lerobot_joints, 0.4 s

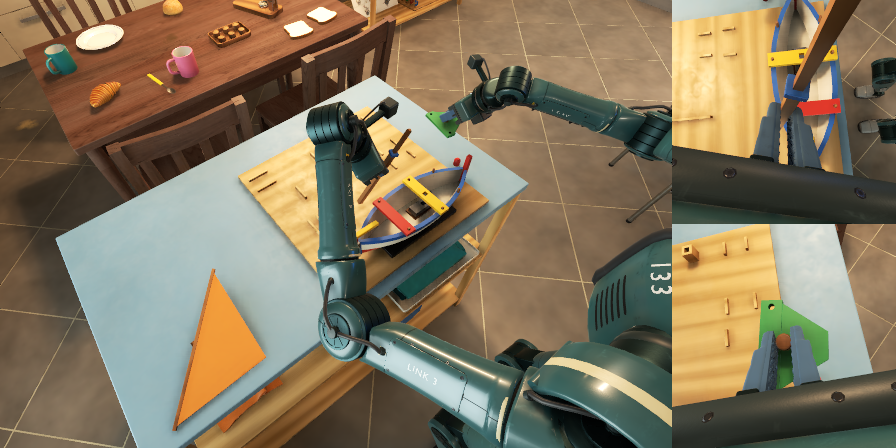R joints 58 38 -53 87 -140 70 37, 650 -240 160, 64 2 -76, 4 -100 1, 14. L joints 66 20 -37 76 -102 99 -65, 558 73 251, 3 -55 -83, -94 26 -20, 9. Torso joints 430. Base. Camera 171 444 820, 48 -32 -82, -60 -80 -4
{"right_j1.pos": 58.0, "right_j2.pos": 38.3, "right_j3.pos": -53.2, "right_j4.pos": 86.8, "right_j5.pos": -139.8, "right_j6.pos": 70.1, "right_j7.pos": 36.7, "right_grip.pos": 13, "left_j1.pos": 65.7, "left_j2.pos": 19.5, "left_j3.pos": -37.4, "left_j4.pos": 75.8, "left_j5.pos": -101.9, "left_j6.pos": 99.0, "left_j7.pos": -65.4, "left_grip.pos": 8, "t1.pos": 429.8, "forward.pos": 0.0, "left.pos": 0.0, "turn_left.pos": 0.0}

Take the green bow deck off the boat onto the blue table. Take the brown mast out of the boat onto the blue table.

{"right_j1.pos": 57.1, "right_j2.pos": 30.7, "right_j3.pos": -54.5, "right_j4.pos": 62.4, "right_j5.pos": -144.7, "right_j6.pos": 55.8, "right_j7.pos": 34.2, "right_grip.pos": 0, "left_j1.pos": 66.7, "left_j2.pos": 25.3, "left_j3.pos": -41.5, "left_j4.pos": 73.8, "left_j5.pos": -107.9, "left_j6.pos": 100.1, "left_j7.pos": -85.1, "left_grip.pos": 0, "t1.pos": 429.3, "forward.pos": 0.2, "left.pos": -0.2, "turn_left.pos": 0.0}
